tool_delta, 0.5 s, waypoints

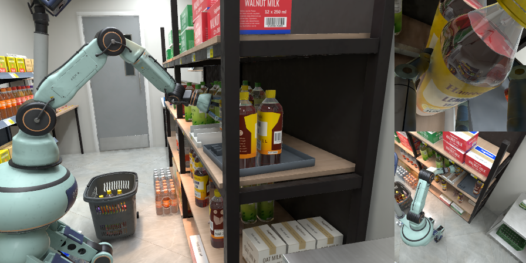R 138 182 1155, 95 31 -6, -6 -1 -100, 89, tips 0 -49 154, 44 32 152, -44 32 152. Base. Camera 1204, -1 24 97, 100 4 0

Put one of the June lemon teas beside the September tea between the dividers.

R495499503499500500485t500526497i491486501m510486500 B500500500
